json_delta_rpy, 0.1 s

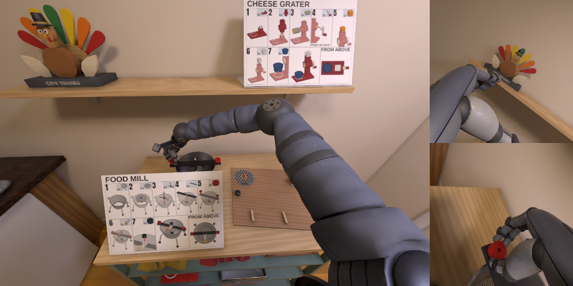R 676 -43 178, 0 0 -100, 92 40 0, 21, tips 14 28 125, 24 65 125, 6 64 125, -10 43 56, -22 42 51. L 373 330 550, 59 -80 -10, -78 -53 -33, 96, tips 15 12 123, 21 -106 124, 4 -106 125, -13 -107 122, -28 -104 102. Base. Camera 131 -33 646, 75 -31 -58, -39 -92 0

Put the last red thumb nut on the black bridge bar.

{"right": {"position": {"x": 0.1, "y": 0.9, "z": -0.2}, "rotation": {"roll": 0.0, "pitch": -0.3, "yaw": -9.9}, "grip": 0.07}}
